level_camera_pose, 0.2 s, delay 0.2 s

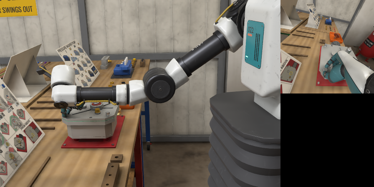R -302 424 1048, -36 92 16, 39 0 92, 4, tips 13 34 124, 16 60 126, 7 45 63, -10 43 56, -22 42 51. Base. Camera 1442, -1 32 95, 100 4 0
R425606512464592516539500592004t500500500i500500500m500500500r500500500l500500500 B500500500

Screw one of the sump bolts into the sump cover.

R425606512462593497492500600011t501495500i499506500m500499506r500498505l500498505
